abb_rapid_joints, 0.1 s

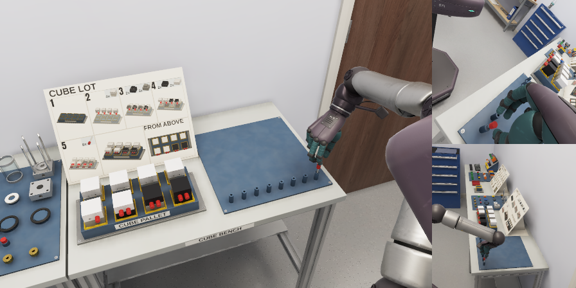R joints 42 50 32 67 6 91 -127, 530 -143 899, 0 1 -100, -35 94 1, 23, tips 14 28 124, 24 66 125, 6 66 125, -10 40 66, -21 39 59. Torso joints 585. Base. Camera -90 369 1602, 72 -22 -65, -31 -95 -2
MoveAbsJ [42.1,49.9,31.5,66.5,6.1,91.5,-127.1], vmax, fine, tool0;
g_MoveTo 23.0;
Set_thumb [14.4,28.1,124.2];
Set_index [24.1,65.9,125.3];
Set_middle [6.2,66.2,125.5];
Set_ring [-9.9,40.0,65.9];
Set_little [-21.4,39.1,59.3];
Set_torso [585.4];
Set_base [0.0,0.0,0.0];

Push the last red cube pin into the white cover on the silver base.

MoveAbsJ [42.0,50.1,31.4,66.5,5.8,91.4,-127.0], vmax, fine, tool0;
g_MoveTo 23.2;
Set_thumb [14.5,27.9,124.2];
Set_middle [6.2,66.3,125.4];
Set_ring [-10.0,40.0,65.7];
Set_little [-21.1,39.1,59.2];
